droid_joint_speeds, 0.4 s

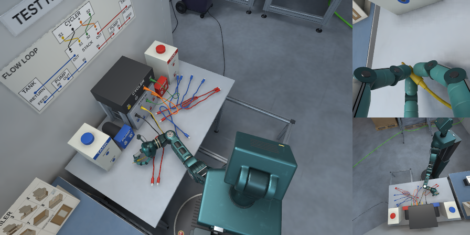R joints -50 25 62 94 -83 86, 209 502 871, -54 60 -59, 40 -43 -81, 7, tips 0 -9 148, 11 6 151, -12 7 151. Torso joints 658. Base. Camera -106 102 2055, 47 18 -86, 25 -96 -6

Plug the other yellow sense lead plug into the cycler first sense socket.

[0.14, -0.17, 1.10, -0.44, 0.53, 0.98, 0.97, 0.000, -0.003, 0.003, -0.005, -0.001, -0.001, 0.004, -0.001, -0.001, 0.000, 0.000, 0.000, 0.000]
